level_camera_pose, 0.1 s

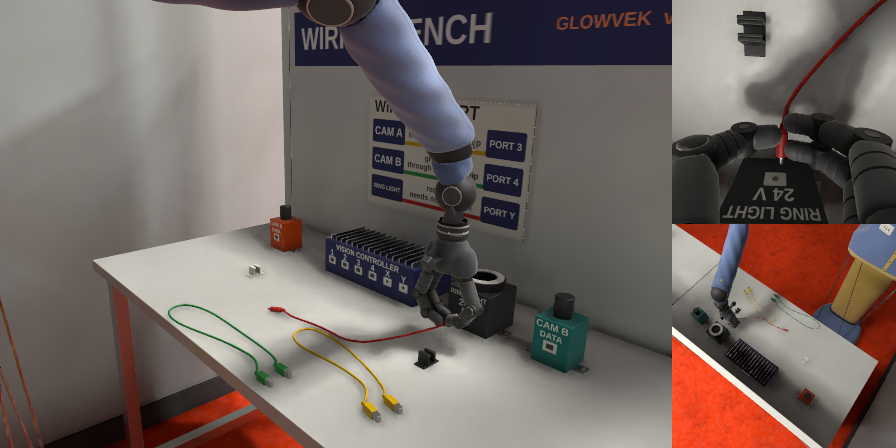R 221 481 968, -1 100 -1, -65 0 76, 2, tips 0 -14 160, 15 9 161, -15 12 160. Base. Camera 518, 0 28 96, 100 -1 0
R555620492499600499435500576002t500500500i500500500m500500500 B500500500

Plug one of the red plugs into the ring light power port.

R558620493499600499433500574000t500519487i500484490m500487492
